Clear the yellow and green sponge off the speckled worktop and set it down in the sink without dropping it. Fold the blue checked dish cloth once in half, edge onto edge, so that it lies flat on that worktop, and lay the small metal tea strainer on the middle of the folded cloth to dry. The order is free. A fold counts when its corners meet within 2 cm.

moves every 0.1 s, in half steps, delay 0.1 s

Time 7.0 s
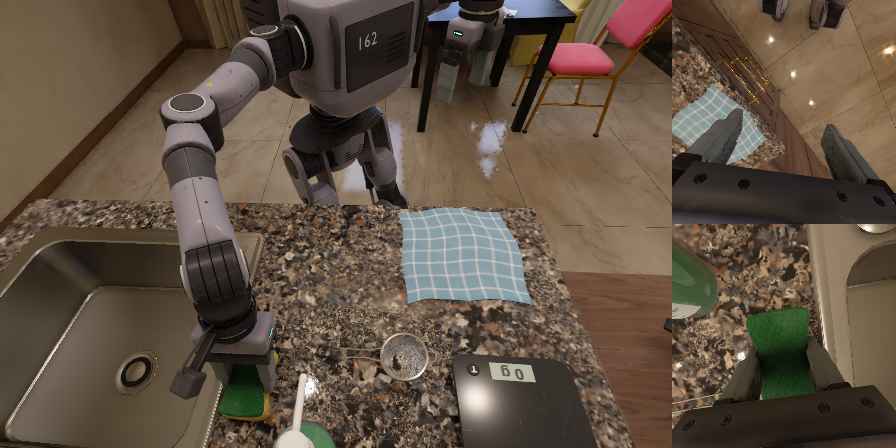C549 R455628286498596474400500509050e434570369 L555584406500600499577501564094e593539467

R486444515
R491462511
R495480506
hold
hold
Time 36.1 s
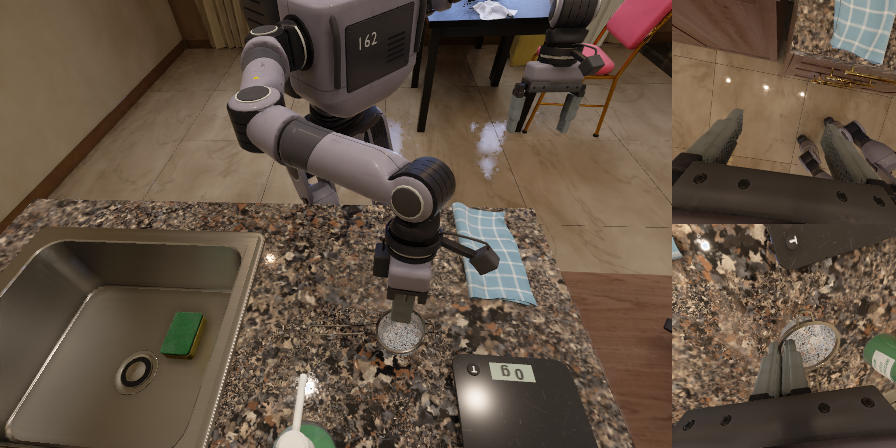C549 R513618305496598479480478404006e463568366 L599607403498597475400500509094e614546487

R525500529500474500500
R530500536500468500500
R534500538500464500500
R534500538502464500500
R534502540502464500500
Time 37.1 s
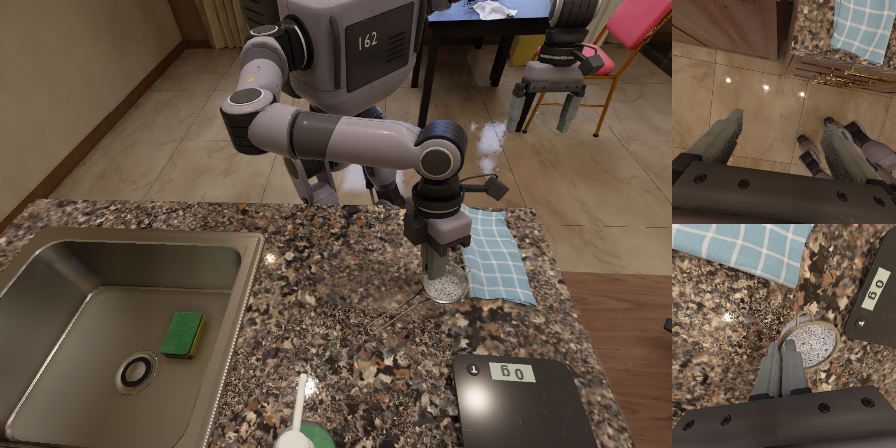C549 R530618324508598480539478410006e461569365 L599607403498597475400500509094e614546487

R536500540502462500500
R534500540502464500500
R534500540500464500500
R534500540500464500500
R534500540500462500500
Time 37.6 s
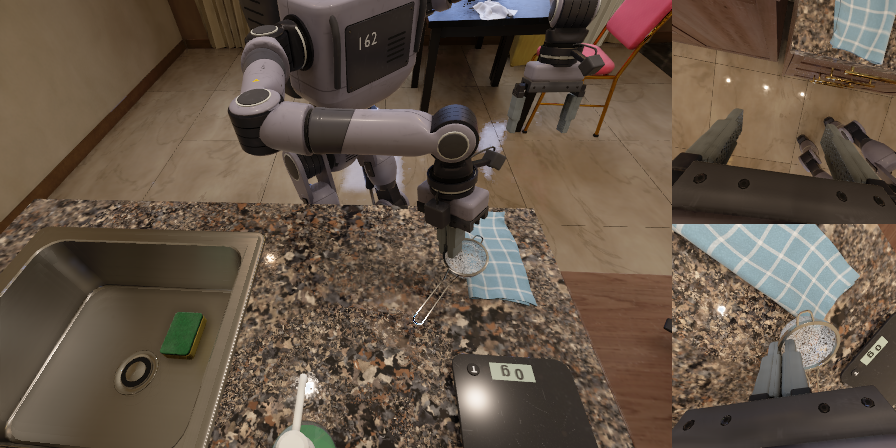C549 R540618334514598484567479429006e463569366 L599607403498597475400500509094e614546487

R534500540500462500500
R534500540500464500500
R534500542500464500500
R534500542500464500500
R532500540500464500500e520494504
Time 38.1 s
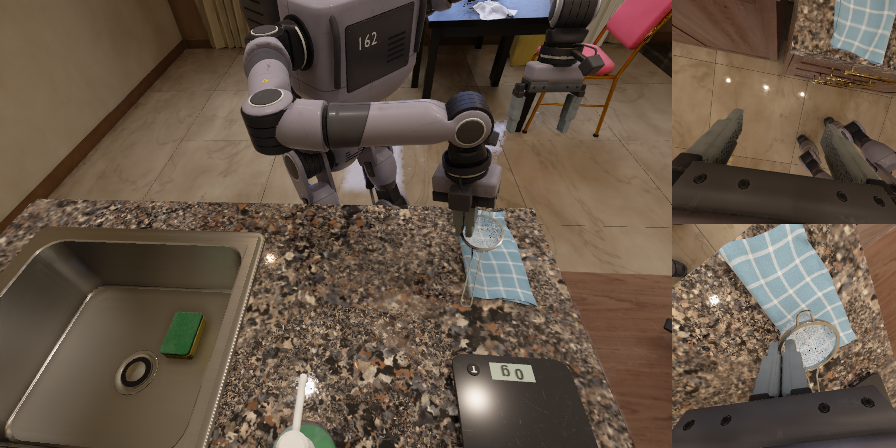C549 R549618345519598490587479455006e468570366 L599607403498597475400500509094e614546487

R532500540500464500500
R530502536500466500500
R527510531500472500500
R518520522500480500500
R511530513500488498500
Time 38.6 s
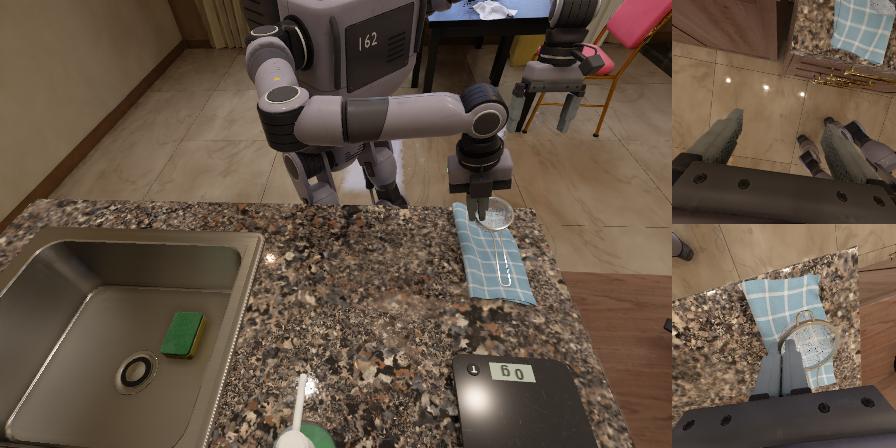C549 R557619355521598496596479483006e474570367 L599607403498597475400500509094e614546487

R505534507500494498500
R502532502
R500530500
R500520500
hold
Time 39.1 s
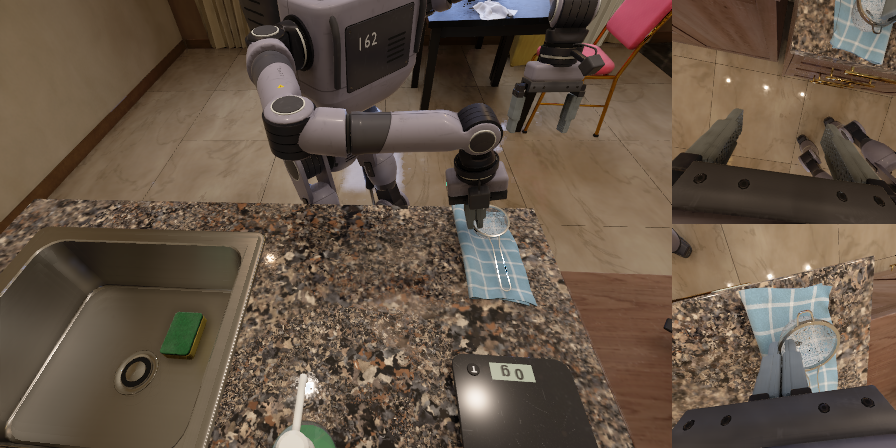C549 R558628356522598497597478487006e475574368 L599607403498597475400500509094e614546487

hold
hold
R498500500500500502520
hold
hold
hold
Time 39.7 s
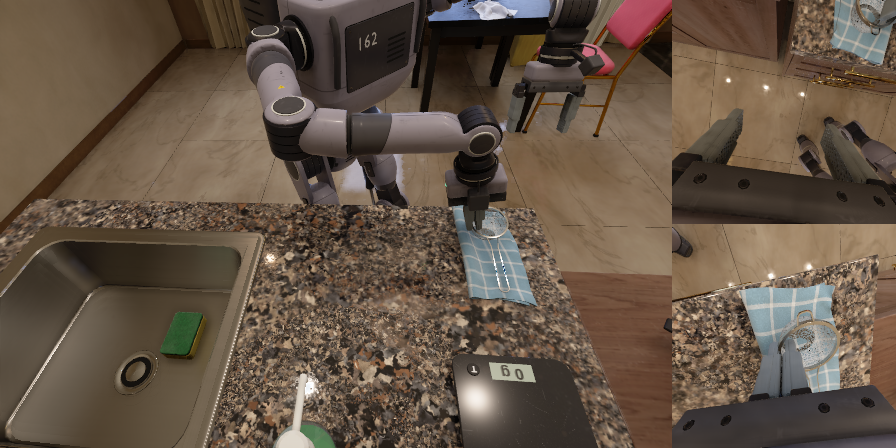C549 R558628356521598497597479487006e475574368 L599607403498597475400500509094e614546487

hold
hold
R498488500
R494470499
R488454499500500500503
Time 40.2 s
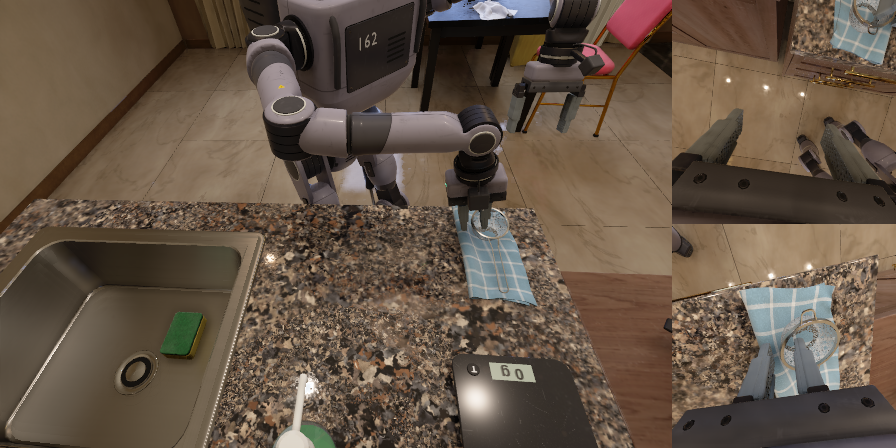C549 R558627356521598497597479487026e475574368 L599607403498597475400500509094e614546487

R482448496
R469446487500500500521
R449446472
R434452463502500500521
R428452456
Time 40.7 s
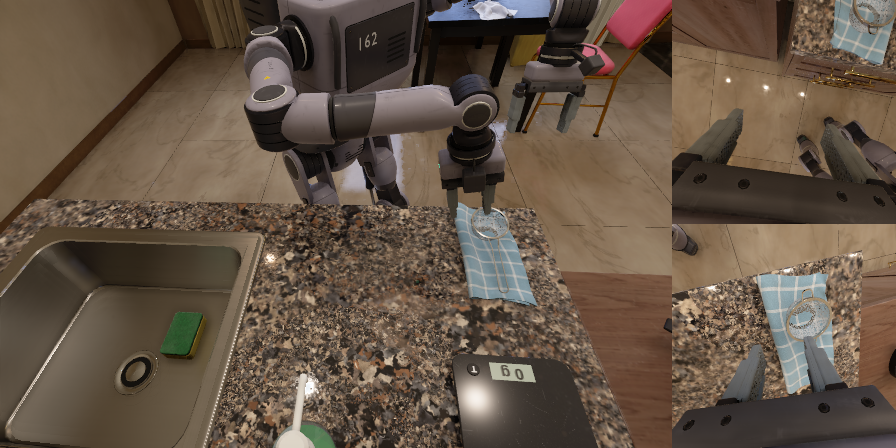C549 R550613353521598497597479487047e468568366 L599607403498597475400500509094e614546487

R429454454500500500518
R432454456
R442462463500500502508
R459472473
R476484483
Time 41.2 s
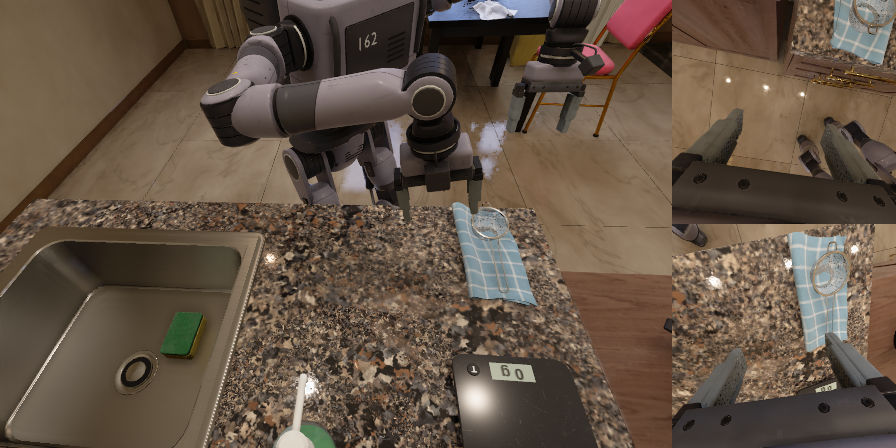C549 R532601342522598497597478487094e454565366 L599607403498597475400500509094e614546487

R489494493
hold
hold
hold
hold
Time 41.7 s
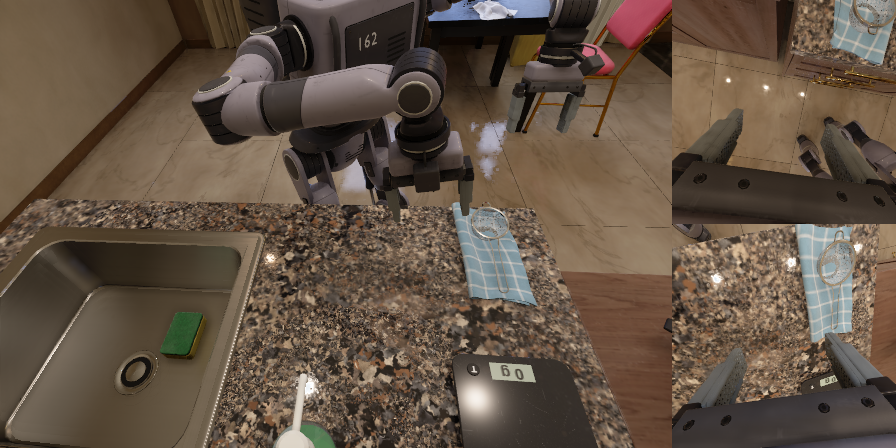C549 R529599340521598497597479487094e452564366 L599607403498597475400500509094e614546487

hold
hold
hold
hold
hold
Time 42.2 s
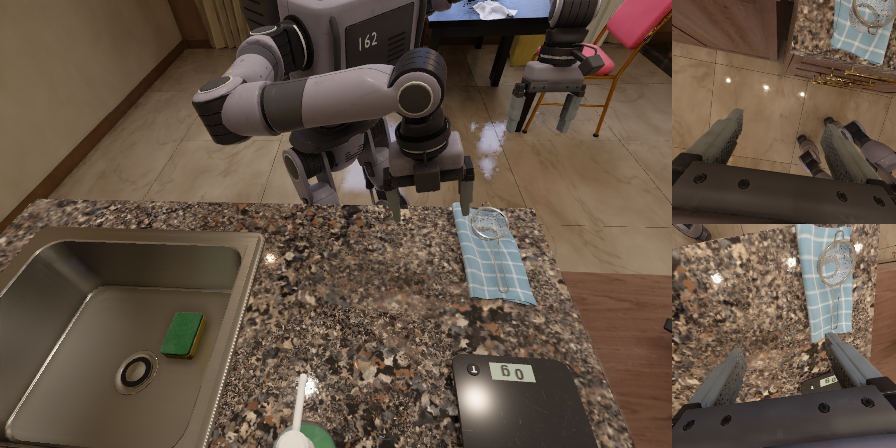C549 R529599340521598497597479487094e452564366 L599607403498597475400500509094e614546487

done
